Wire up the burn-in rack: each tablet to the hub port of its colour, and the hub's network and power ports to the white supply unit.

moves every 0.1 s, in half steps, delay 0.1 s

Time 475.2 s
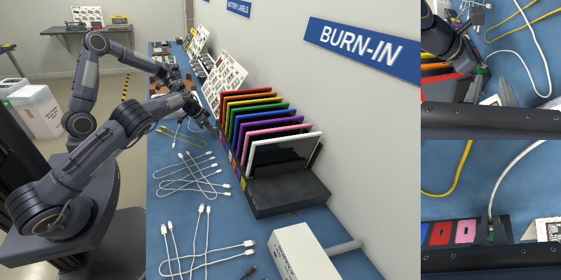C540 R505645444556582514477500597007e445577365 L474625466557557441461582541028e381553468

R502498499
R504498500
R504498500
R504498500
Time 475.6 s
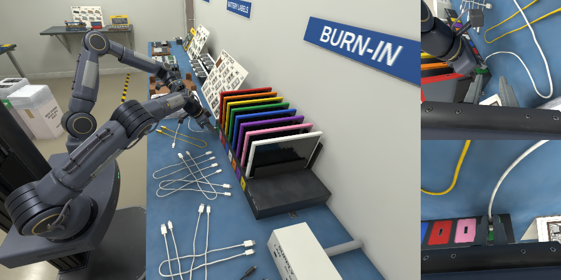C540 R506645444556582514477500597007e445578365 L474625466557557441461582541028e381553468

R507498500
R507498500
R509498499
R510498501
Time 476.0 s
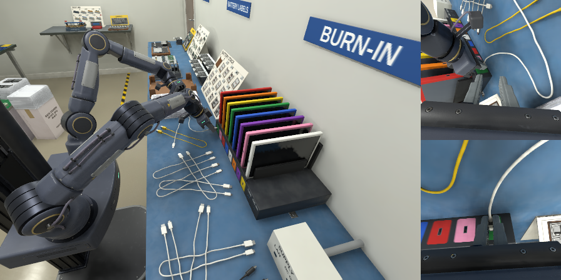C540 R507645444555582513477500597007e445579366 L474625466557557441461582541028e381553468

R510496501
R513496501
hold
hold
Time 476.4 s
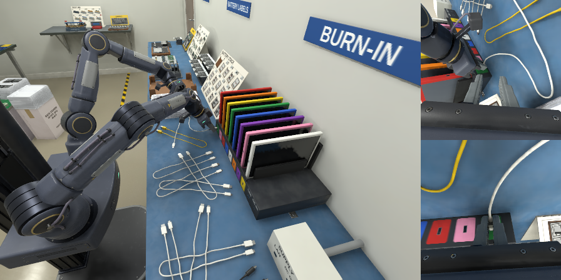C540 R508645445555582513477500597007e445580366 L474625466557557441461582541028e381553468

hold
R507496500
R510496501
hold
R511498502
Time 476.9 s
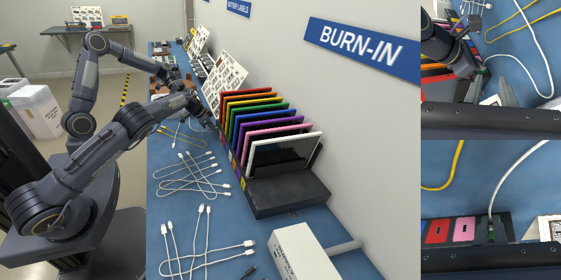C540 R508645445555583513477500597007e446580367 L474625466557557441461582541028e381553468

L499498498
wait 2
R507498500
R504498500
R501498497
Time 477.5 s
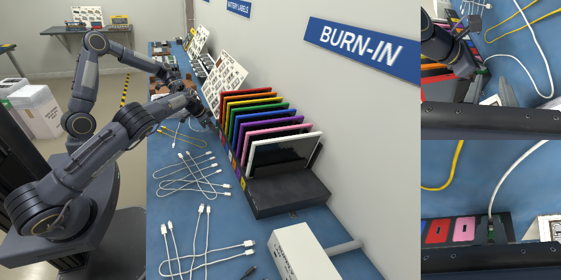C540 R508645445555583513477500597007e445580367 L474625466557557441461582541028e381553468

R498498497
hold
hold
hold
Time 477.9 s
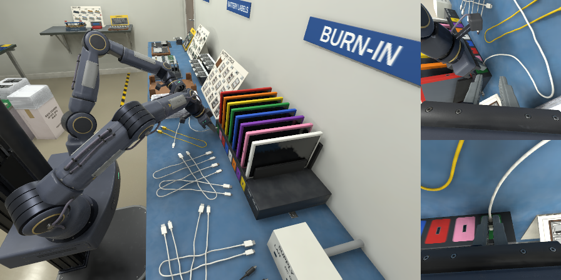C540 R508645445556582514477500597007e445579366 L474625466557557441461582541028e381553468

R499498498
R499498498499500498513
hold
R499498498500500500500
Re506508498
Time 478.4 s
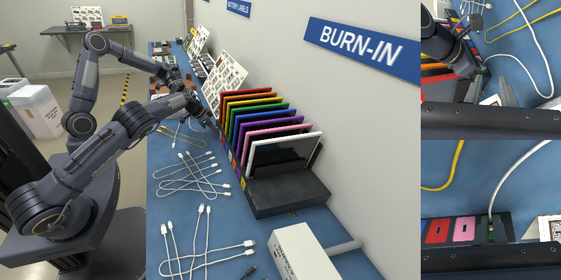C540 R508645445556582513477500597007e445579366 L474625466557557441461582541028e381553468

hold
hold
hold
R498494497
R496490498
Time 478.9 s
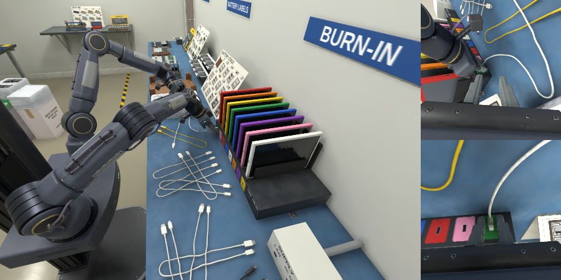C540 R508645445556582513477500597020e446580366 L474625466557557441461582541028e381553468

R491484497
R488480496
R487478494
R484478494
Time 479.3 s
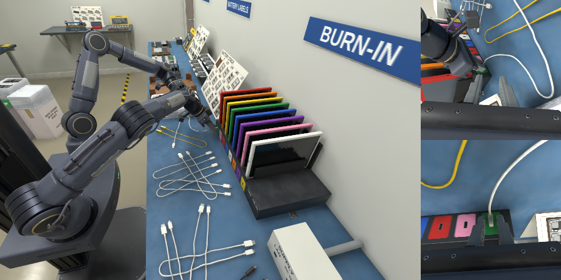C540 R507643444556582513477500597020e445578365 L474625466557557441461582541028e381553468

R482478495
R482480495
R484484489
R485486484
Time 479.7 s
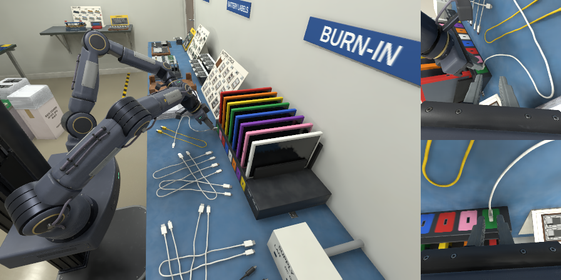C540 R504638444556582513477500597020e444574364 L474625466557557441461582541028e381553468

R484486475
R484486468503500501500
R485488458 L500498496
R488488451503500501500 L498498494501498502500
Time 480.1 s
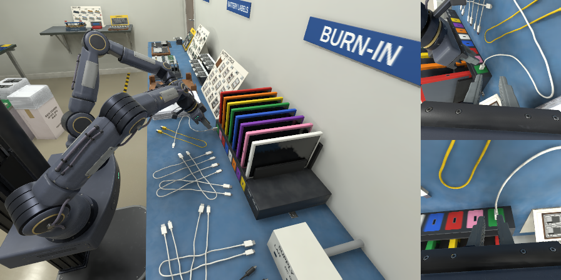C540 R500636439556582514477499597020e443569358 L474625466557557440461582541028e381553468

R488486444 L495498489505494504500
R486486438503500501500e500468441 L493500481506492506503
R486486430504500502500 L490500473507490507500
R486486426504500502500 L489502469508486509500
